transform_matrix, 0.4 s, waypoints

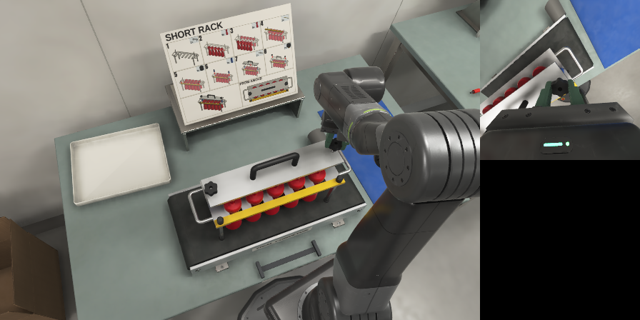R 394 -225 308, 0 0 -100, -65 -76 0, 30. Base. Camera 96 255 1082, 43 -26 -87, -50 -86 1
matrix: 0.761 -0.649 0.001 0.394 -0.649 -0.761 0.001 -0.225 0.000 -0.001 -1.000 0.308; gripper: 0.030
base: 0.000 0.000 0.000

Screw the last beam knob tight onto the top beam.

matrix: 0.761 -0.649 0.001 0.394 -0.649 -0.761 0.001 -0.226 0.000 -0.001 -1.000 0.304; gripper: 0.000
